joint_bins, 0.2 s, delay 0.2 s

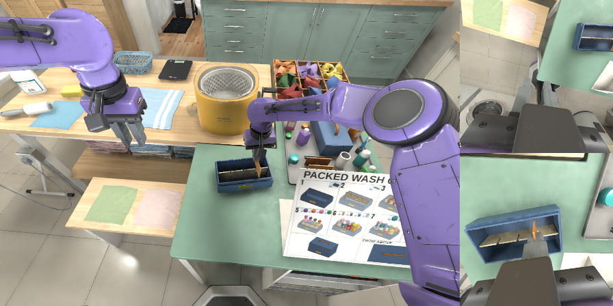R joints 113 5 34 73 -26 -62 48, 576 -95 105, 0 0 -100, 13 -99 0, 2. L joints 165 30 25 112 -12 -83 58, 440 217 351, 0 0 -100, 0 -100 0, 22. Torso joints 793. Base. Head 0 52. Camera 125 0 702, 62 0 -79, 0 -100 0

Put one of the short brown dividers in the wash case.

127 128 128 127 128 129 128 0 128 128 128 128 128 128 128 60 128 128 128 128 128 128
